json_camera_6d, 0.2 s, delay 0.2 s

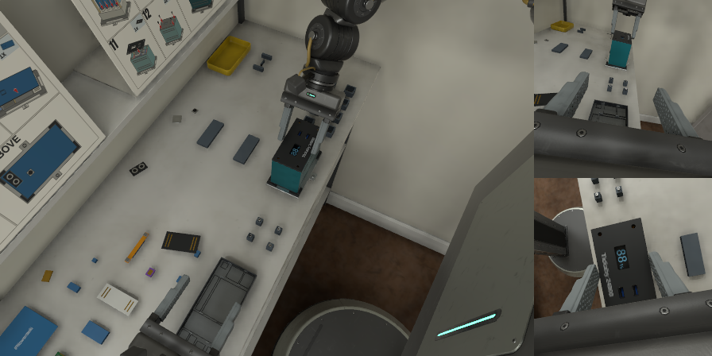R 66 -77 770, -24 83 51, -90 -39 21, 65. L -92 188 586, 45 -68 58, 89 40 -22, 84. Base. Camera 1585, 2 -51 -86
{"right": {"position": [0.066, -0.077, 0.770], "rotation": [-0.376, 0.405, -0.833, -0.895, -0.391, 0.214], "gripper": 0.065}, "left": {"position": [-0.092, 0.188, 0.586], "rotation": [0.081, -0.611, -0.788, 0.890, 0.400, -0.219], "gripper": 0.084}, "base": [0.000, 0.000, 0.000]}

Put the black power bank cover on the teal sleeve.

{"right": {"position": [0.066, -0.077, 0.770], "rotation": [-0.376, 0.405, -0.833, -0.895, -0.390, 0.214], "gripper": 0.078}, "left": {"position": [-0.092, 0.188, 0.586], "rotation": [0.081, -0.611, -0.788, 0.890, 0.400, -0.219], "gripper": 0.084}, "base": [0.000, 0.000, 0.000]}
